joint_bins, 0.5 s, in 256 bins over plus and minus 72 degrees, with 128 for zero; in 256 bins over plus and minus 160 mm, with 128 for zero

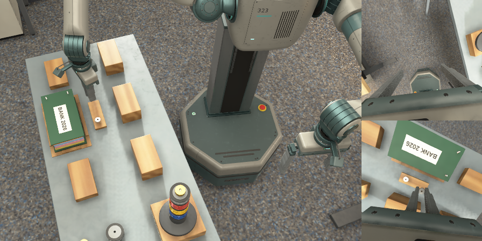R joints 27 127 -71 118 108 -44 -128, 210 -675 888, 0 0 -100, -88 -47 0, 19. L joints 85 6 -62 79 79 -115 70, 639 -26 1026, 0 0 -100, 0 -100 0, 128. Torso joints 653. Base. Camera 1058 -482 1986, -54 10 -84, 12 99 4

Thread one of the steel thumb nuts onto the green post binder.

138 127 118 109 137 121 104 0 128 128 128 128 128 128 128 255 129 128 128 128
